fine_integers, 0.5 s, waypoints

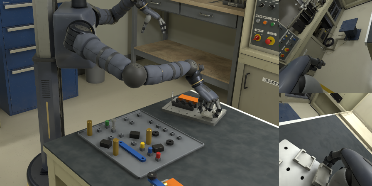R 644 -293 46, 0 0 -100, 84 -55 0, 48, tips 15 15 124, 24 79 125, 7 79 125, -10 43 56, -22 42 51. L 423 293 256, 0 0 -100, -100 0 0, 96, tips 15 12 123, 21 -106 124, 4 -106 125, -12 -107 122, -28 -104 102. Base. Camera 275 -1794 802, 4 91 -41, 100 -3 3
64366,-29328,4631,27588,14940,-36,4847,1533,1534,12418,2379,7880,12521,678,7882,12512,-1043,4271,5605,-2209,4154,5069,42270,29323,25596,22211,-22206,1,9600,1511,1204,12307,2108,-10568,12423,402,-10621,12530,-1249,-10690,12154,-2809,-10439,10220,0,0,0

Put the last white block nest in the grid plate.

64193,-29388,3598,27546,15071,154,3356,1701,3813,11947,2267,6645,12338,636,6648,12229,-1063,4292,5588,-2174,4152,5057,42269,29328,25595,22212,-22207,1,9600,1511,1204,12307,2108,-10568,12423,402,-10621,12530,-1249,-10690,12154,-2809,-10439,10220,7,-3,0
